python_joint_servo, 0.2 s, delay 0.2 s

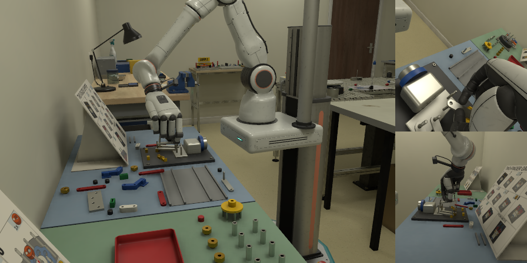R joints 5 17 121 19 74 -154, 450 82 880, -1 0 -100, -23 97 0, 1, tips 25 50 155, 26 81 157, 9 64 89, -15 61 79, -31 59 72. Torso joints 505. Base. Camera 717 1244 1264, -29 -92 -28, -95 31 -2
arm.servo_j([0.096, 0.305, 2.109, 0.337, 1.285, -2.695])
arm.gripper.move(0.001)
arm.move_thumb(0.025, 0.050, 0.155)
arm.move_index(0.026, 0.081, 0.157)
arm.move_middle(0.009, 0.064, 0.089)
arm.move_ring(-0.015, 0.061, 0.079)
arm.move_little(-0.031, 0.059, 0.072)
torso.move(0.505)
base.move(0.000, 0.000, 0.000)

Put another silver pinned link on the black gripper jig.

arm.servo_j([0.094, 0.318, 2.100, 0.332, 1.286, -2.704])
arm.gripper.move(0.000)
arm.move_thumb(0.026, 0.060, 0.150)
arm.move_index(0.028, 0.070, 0.152)
arm.move_middle(0.009, 0.065, 0.089)
arm.move_ring(-0.015, 0.062, 0.079)
